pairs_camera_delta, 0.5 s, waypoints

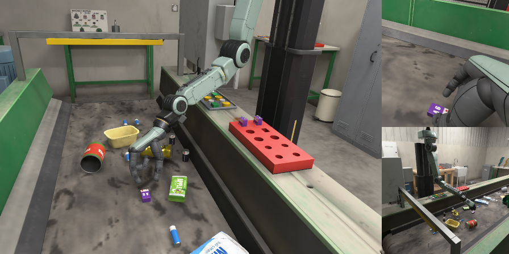R -140 161 888, 10 99 -4, -93 8 -35, 22, tips 20 28 149, 20 85 150, 8 53 89, -13 48 79. Base. Camera 590, 5 -91 -41

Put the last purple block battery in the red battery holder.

position x=-10 y=+32 z=+15 rotation rx=-1.7 ry=+3.2 rz=-0.4 grip=-1 thumb thumb_x=+0 thumb_y=+0 thumb_z=+0 index index_x=+0 index_y=+0 index_z=+0 middle middle_x=+0 middle_y=-1 middle_z=+0 ring ring_x=+0 ring_y=+0 ring_z=-1 | base forward=+0 left=+0 turn_left=+0.0
